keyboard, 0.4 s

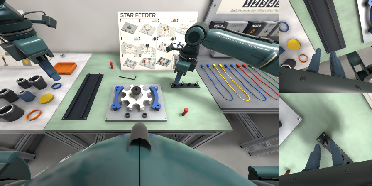R 190 327 374, -1 100 2, 51 -1 86, 24. L -290 210 265, 1 100 -1, 82 -1 -57, 22. Base. Head 0 49. Camera 371, 0 75 66, 100 0 0

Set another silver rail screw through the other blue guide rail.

R> x24
